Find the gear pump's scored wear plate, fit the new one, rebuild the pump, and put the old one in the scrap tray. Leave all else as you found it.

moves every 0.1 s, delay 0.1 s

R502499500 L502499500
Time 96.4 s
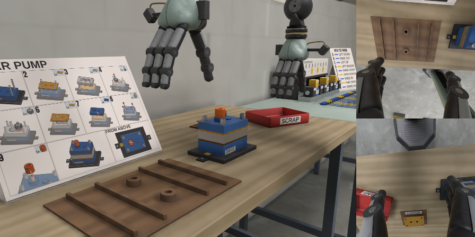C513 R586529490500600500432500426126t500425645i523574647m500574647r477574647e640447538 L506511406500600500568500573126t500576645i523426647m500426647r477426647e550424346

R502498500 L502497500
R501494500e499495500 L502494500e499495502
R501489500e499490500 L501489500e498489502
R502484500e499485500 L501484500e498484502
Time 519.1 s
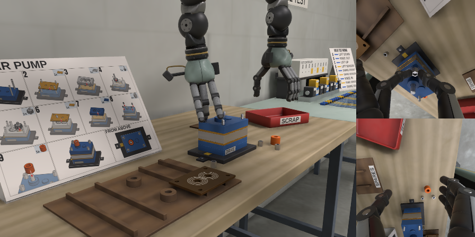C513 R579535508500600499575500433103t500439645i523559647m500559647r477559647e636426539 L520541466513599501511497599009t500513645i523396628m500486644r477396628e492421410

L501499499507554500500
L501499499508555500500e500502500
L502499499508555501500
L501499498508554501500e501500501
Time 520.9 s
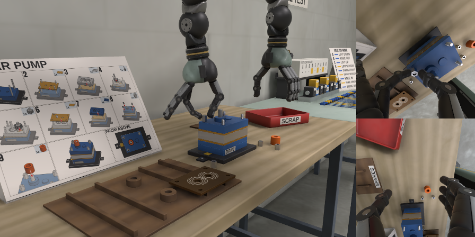C513 R579535508500600499575500433103t500439645i523559647m500559647r477559647e637427539 L521541465513599501596487524014t500515645i523396628m500484644r477396628e493420410

L499499499493446499500
L500499499492444500500
L500499500492444500500t500501500
L500500500493444500500t500503500m500499501
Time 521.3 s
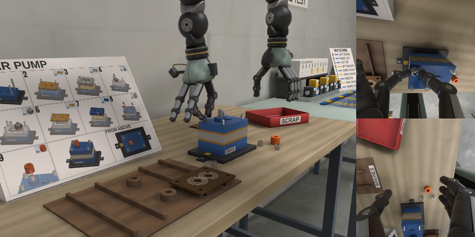C513 R579535508500600499575500433103t500439645i523559647m500559647r477559647e637427539 L521541466513599501555492583015t500516645i523396628m500483644r477396628e491426407

L500500499493445500500t500504500i500501501m500498501r500501501
L499499498492445499500t500504500m500498501e499514496
L500499498492445499500m500499501
L500499498492445500500m500500501
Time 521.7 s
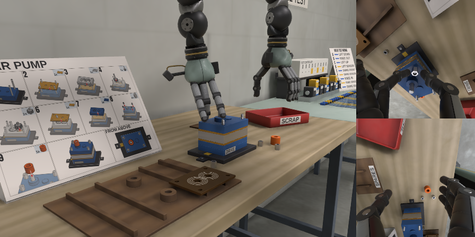C513 R579534508500600499575500433103t500439645i523559647m500559647r477559647e636427539 L520541467513599500464504593021t500520645i523397629m500481645r477397628e489435403

L499498498492446500500
L499495499493445500500
L500496499493445500500e500510495
L500497498492444499500e501510498
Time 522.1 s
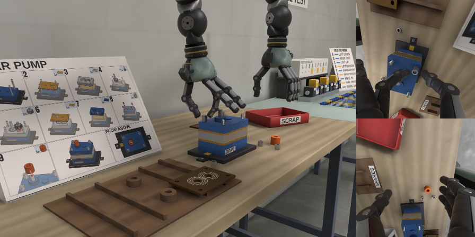C513 R579534508500600499575500433103t500439645i523559647m500559647r477559647e636427539 L519540466513599500407512535022t500520645i523397629m500481646r477397629e489440401

L500498498492444499500
L501500498492445500500e501506498
L501502498492446500500e501501500
L501503498493446499500
